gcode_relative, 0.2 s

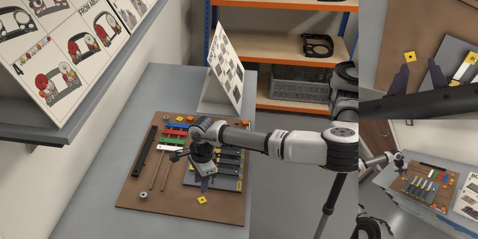R 674 237 69, 0 0 -100, 55 -84 0, 38. Base. Camera 573 1006 915, 17 -78 -60, -98 -20 -2

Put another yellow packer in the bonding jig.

G91 G1 X-4.1 Y11.1 Z-15.6 A-0.2 B-0.1 C1.1 S37.5
